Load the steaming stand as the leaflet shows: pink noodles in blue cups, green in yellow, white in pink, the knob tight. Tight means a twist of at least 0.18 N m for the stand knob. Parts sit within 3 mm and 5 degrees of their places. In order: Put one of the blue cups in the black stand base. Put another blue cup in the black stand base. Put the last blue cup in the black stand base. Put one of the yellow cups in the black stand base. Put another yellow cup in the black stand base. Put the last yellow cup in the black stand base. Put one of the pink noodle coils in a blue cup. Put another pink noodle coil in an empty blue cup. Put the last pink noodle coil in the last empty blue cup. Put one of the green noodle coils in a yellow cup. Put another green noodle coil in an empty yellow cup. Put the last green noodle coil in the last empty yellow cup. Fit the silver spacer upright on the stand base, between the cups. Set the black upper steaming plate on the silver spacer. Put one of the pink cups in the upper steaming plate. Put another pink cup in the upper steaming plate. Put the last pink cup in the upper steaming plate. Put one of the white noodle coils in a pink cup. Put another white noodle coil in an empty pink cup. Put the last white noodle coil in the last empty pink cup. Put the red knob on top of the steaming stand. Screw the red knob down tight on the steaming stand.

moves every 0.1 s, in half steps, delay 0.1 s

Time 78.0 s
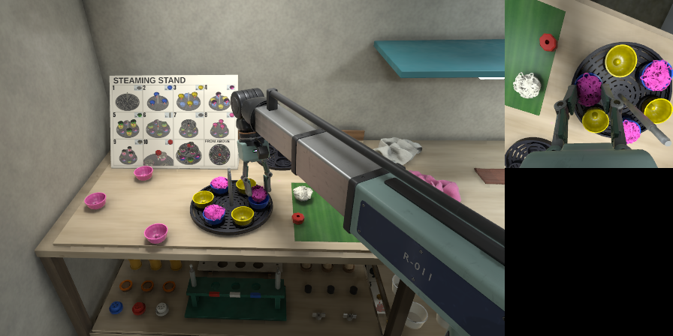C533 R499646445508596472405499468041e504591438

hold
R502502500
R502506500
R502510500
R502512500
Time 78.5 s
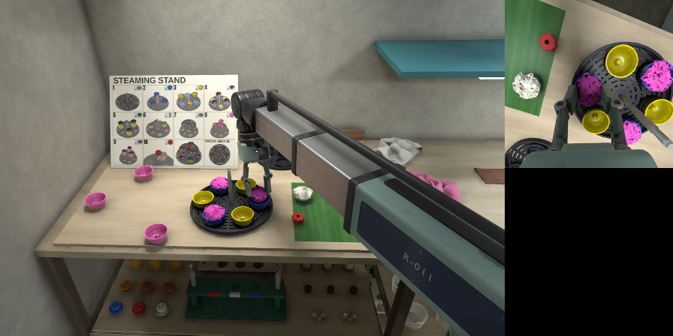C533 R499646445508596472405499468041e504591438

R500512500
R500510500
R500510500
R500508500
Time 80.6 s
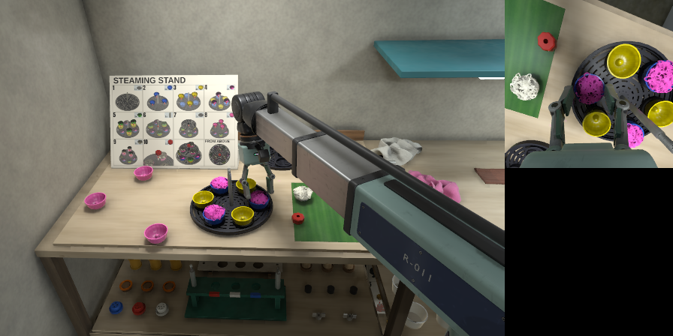C533 R499647445508596472405499468053e505592438

R599464487511494504500
R625474485515494504500
R641484484517492505500
R647492485517492505500
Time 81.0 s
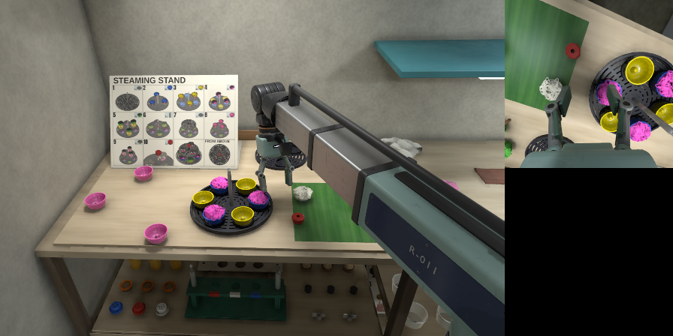C533 R514641444507597477406499466061e519586433

R647498485517492505500
R648502487517492505500
R648506489517490505500
R644508490515490506500
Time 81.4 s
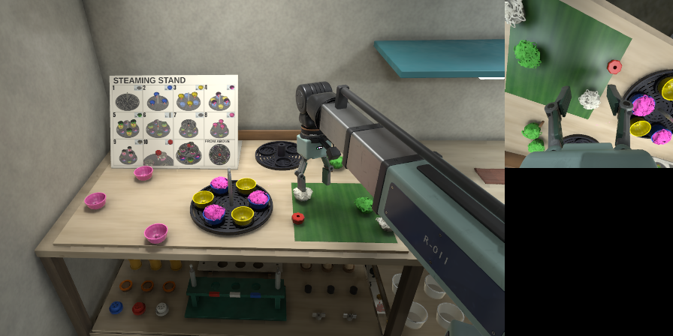C533 R538640442504599487408499461061e542584424

R634514489515492506500
R616520490513494504500
R592530492513494504500
R566534496
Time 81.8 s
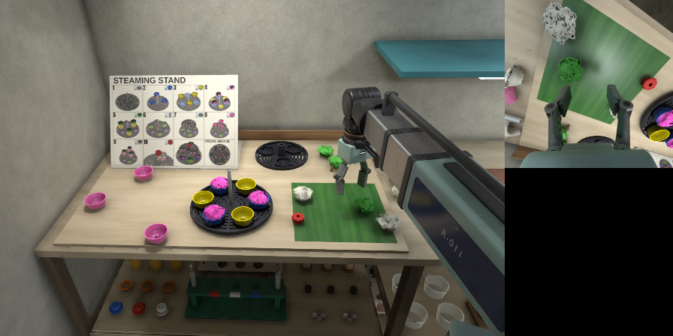C533 R562642440500600496410498456061e564586417

R538532498
R518524499
hold
R502508500
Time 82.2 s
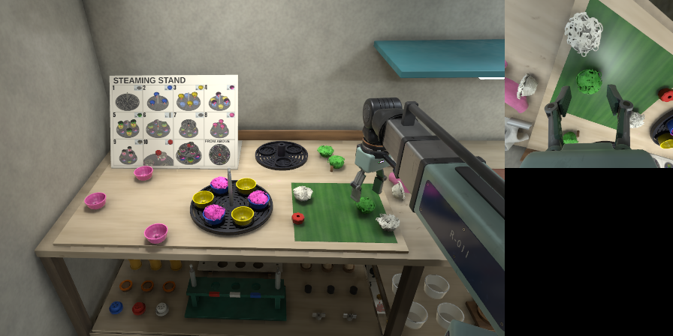C533 R570647439499600500411499455061e572590414

hold
hold
hold
R500504498
R502508498
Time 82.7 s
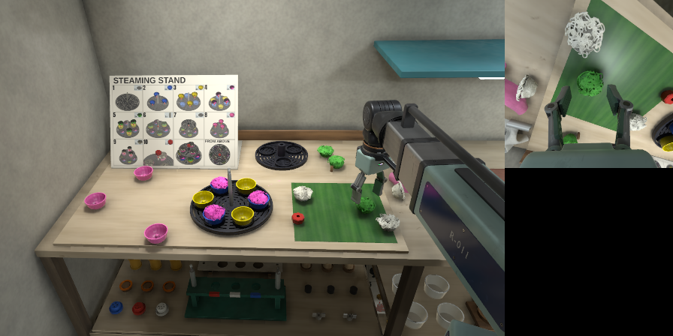C533 R571648439499600500411499455061e572591414

R502514498
R502518498
R500520498
R500520500
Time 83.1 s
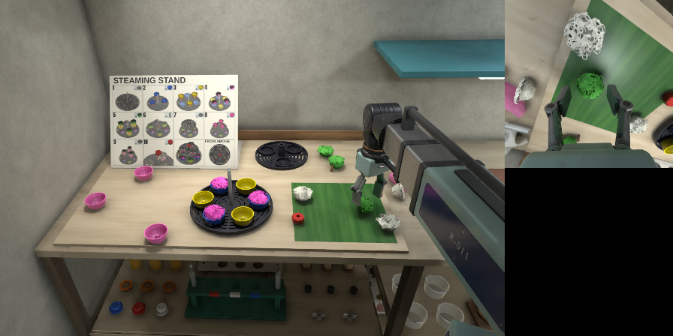C533 R571650439499600500411499455061e572592414

R500516500
R500512500500500500476
hold
hold
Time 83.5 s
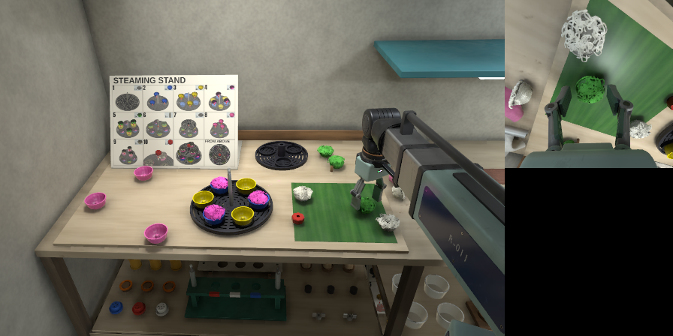C533 R571653439499600500411499455060e572595414

hold
R500498500
R500490500
R496476501
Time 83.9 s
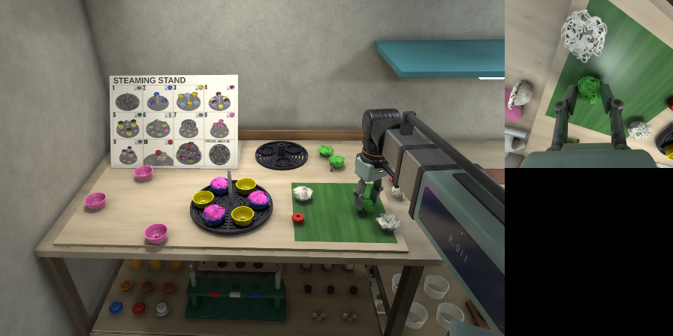C533 R571653439499600500411499455041e572595414

R483458505
R461446510500498500500
R426444520500494500500
R395450528500492500500
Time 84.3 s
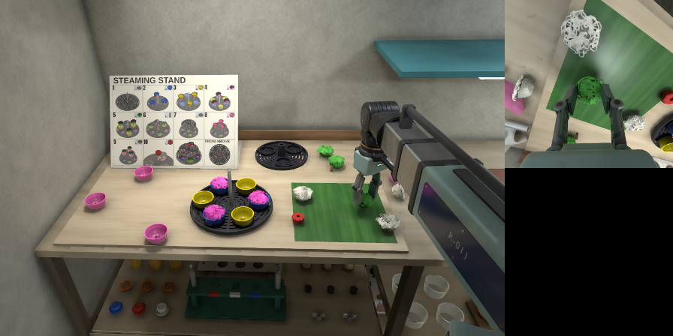C533 R568648440499600500411499455041e570590415

R372462536500490500500
R362474540500490500500
R359484540500490502500
R355490541500490502500
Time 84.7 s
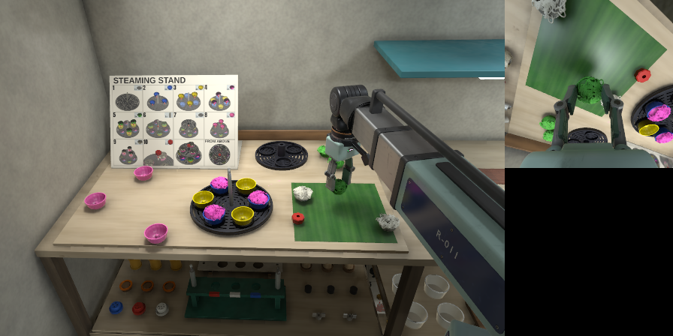C533 R549640445500600500413500450041e553584420

R352494539500490502500
R352498539500490500500
R353500541500490500500
R355504541500488502500
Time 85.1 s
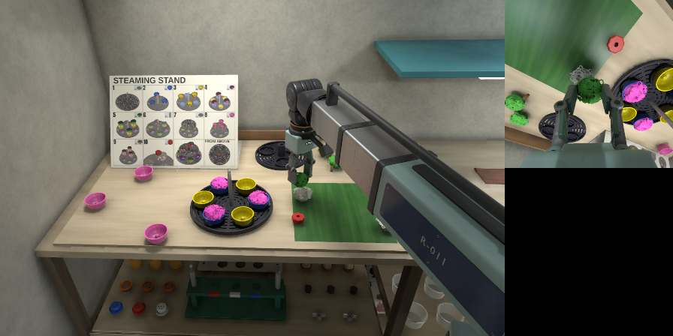C533 R524639451500600500416500445041e532583428

R362508540500490502500
R376514535500490502500
R399522530500492500500
R425528524500494500500
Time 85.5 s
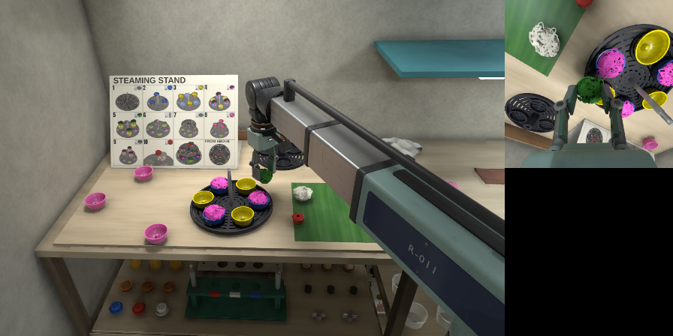C533 R501640458500600500420500440041e511584435

R453530513
R477526508500498502500
R492516501
R498508500
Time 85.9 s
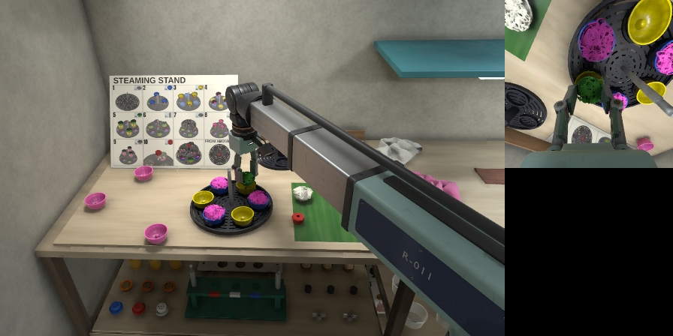C533 R490645461500600499422500438041e502588439

hold
hold
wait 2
R500502502
R500506502
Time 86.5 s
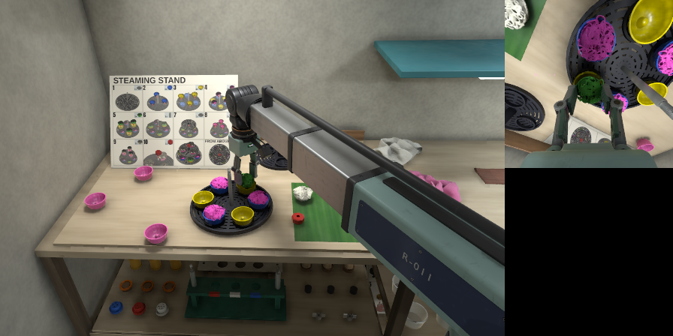C533 R490646461499600500422499438041e502589439

R498510502
R498512502
R500512502
R500510500
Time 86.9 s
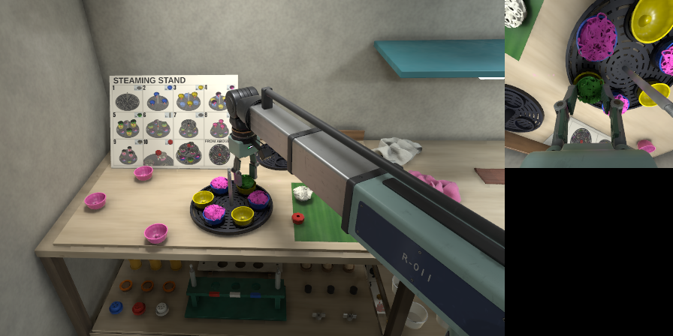C533 R490648461499600500422499438041e501590439

R500510500
R500510500
R500510500
R500508500
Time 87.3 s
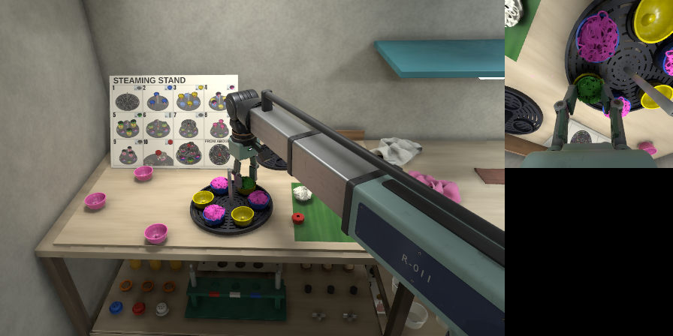C533 R490649462499600500422499438041e501592439

R500506500
R500500500
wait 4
R500500500500500500514
R500500500500500500511
hold
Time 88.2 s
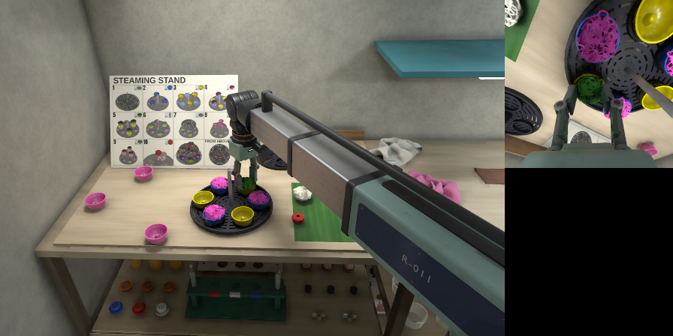C533 R490650462499600500422499438041e502592439

hold
hold
hold
R500498500
R502486502
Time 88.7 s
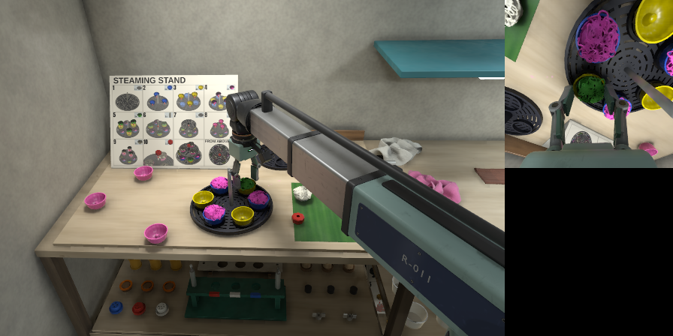C533 R490650462499600500422499438052e502592439

R509474507500500500509
R532464523500504500500
R559462541500508500500
R591464565500512500500
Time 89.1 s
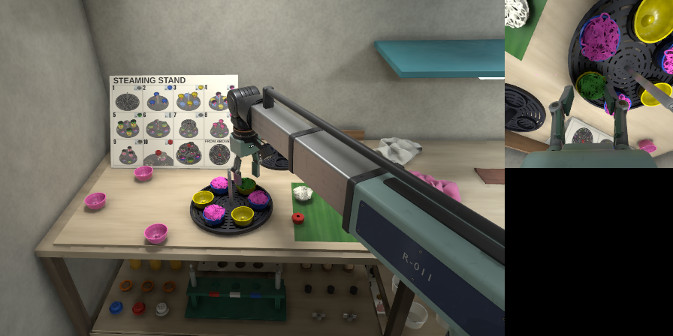C533 R492646463499600500422499438053e503589440

R614472581500514500500
R628482593500516500500
R633490601500518500500
R633494601500518500500
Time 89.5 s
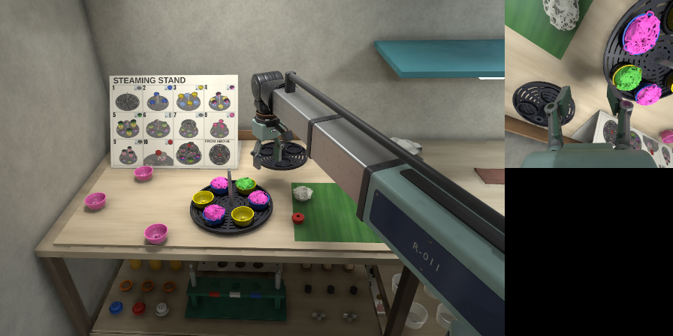C533 R509641475499600500417499444061e518585452

R633496601500518500500
R633504599500518498500
R632510597500518498500
R624514592500518498500
